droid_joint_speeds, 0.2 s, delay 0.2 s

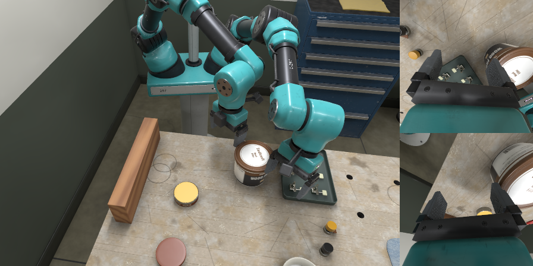R joints -32 51 80 -19 62 97, 660 60 100, 0 0 -100, 82 58 -1, 92. L joints -8 59 43 -9 68 134, 851 186 107, 18 -22 -96, -81 -58 -2, 92. Camera 1227 -76 694, -69 6 -72, 8 100 1

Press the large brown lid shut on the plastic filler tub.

[0.00, -0.01, 0.02, 0.00, -0.01, 0.00, 0.00, 0.00, -0.03, 0.06, 0.00, -0.03, 0.01, 0.00]
